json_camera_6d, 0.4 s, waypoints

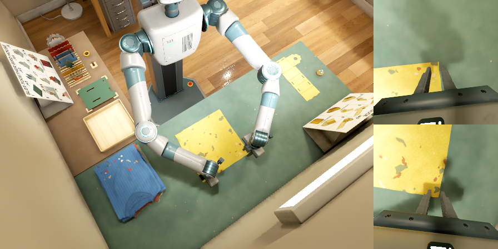R 104 298 1406, -1 35 94, 54 79 -29, 30. L 350 158 1462, -1 35 94, 54 79 -29, 31. Base. Camera 1452, 1 -35 -94
{"right": {"position": [0.104, 0.298, 1.406], "rotation": [0.843, -0.499, 0.199, 0.537, 0.791, -0.292], "gripper": 0.030}, "left": {"position": [0.350, 0.158, 1.462], "rotation": [0.839, -0.507, 0.197, 0.544, 0.788, -0.290], "gripper": 0.031}, "base": [0.000, 0.000, 0.000]}

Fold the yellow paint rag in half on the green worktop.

{"right": {"position": [0.103, 0.306, 1.425], "rotation": [0.843, -0.499, 0.199, 0.537, 0.791, -0.293], "gripper": 0.031}, "left": {"position": [0.349, 0.165, 1.480], "rotation": [0.839, -0.507, 0.198, 0.544, 0.787, -0.292], "gripper": 0.031}, "base": [0.000, 0.000, -0.001]}
